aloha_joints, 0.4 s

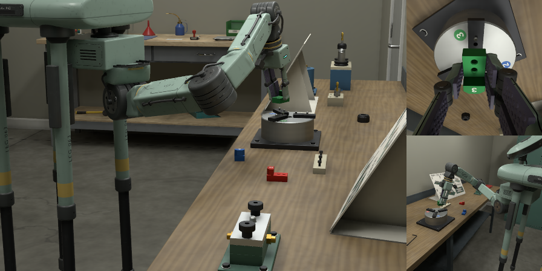R joints 26 98 -58 113 106 -98 17, 585 270 159, 8 31 -95, -97 25 0, 28. Torso joints 618. Base. Camera 1251 -1548 492, -44 87 -23, 89 45 -1
[0.449, 1.710, -1.010, 1.970, 1.844, -1.706, 0.301, 0.23, 0.618, 0.000, 0.000, 0.000]

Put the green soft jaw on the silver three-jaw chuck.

[0.466, 1.663, -1.050, 2.030, 1.797, -1.677, 0.323, 0.00, 0.618, 0.000, 0.000, 0.000]
